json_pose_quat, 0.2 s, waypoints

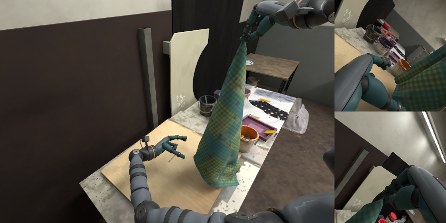R 466 90 693, 59 19 -79, 75 23 62, 0, tips 15 42 124, 24 47 125, 5 47 125, -10 43 56, -22 42 51. L 477 263 219, -20 -96 -21, -98 21 0, 95, tips 15 8 124, 24 -102 125, 6 -102 125, -10 -40 66, -21 -39 60. Camera -48 347 803, 81 -2 -58, -5 -100 -3
{"right": {"position": [0.466, 0.090, 0.693], "rotation": [0.193, 0.561, 0.760, 0.265], "gripper": 0.000, "thumb": [0.015, 0.042, 0.124], "index": [0.024, 0.047, 0.125], "middle": [0.005, 0.047, 0.125], "ring": [-0.010, 0.043, 0.056], "little": [-0.022, 0.042, 0.051]}, "left": {"position": [0.477, 0.263, 0.219], "rotation": [0.490, 0.489, -0.603, 0.396], "gripper": 0.095, "thumb": [0.015, 0.008, 0.124], "index": [0.024, -0.102, 0.125], "middle": [0.006, -0.102, 0.125], "ring": [-0.010, -0.040, 0.066], "little": [-0.021, -0.039, 0.060]}}

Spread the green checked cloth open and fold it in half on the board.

{"right": {"position": [0.467, 0.089, 0.693], "thumb": [0.017, 0.060, 0.117], "index": [0.021, 0.039, 0.121], "middle": [0.005, 0.040, 0.121], "little": [-0.021, 0.041, 0.051]}, "left": {"position": [0.462, 0.208, 0.208], "rotation": [0.511, 0.457, -0.627, 0.370], "gripper": 0.094, "thumb": [0.015, 0.008, 0.125], "index": [0.023, -0.101, 0.126], "ring": [-0.009, -0.040, 0.067]}}
